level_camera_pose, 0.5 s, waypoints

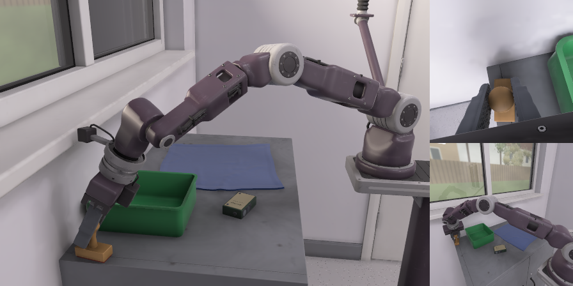R -234 408 633, -46 88 7, 14 0 99, 29. Camera 455, 0 34 94, 100 0 0
R442602408454588507514500599029

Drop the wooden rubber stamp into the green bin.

R446592410453588506514500599000
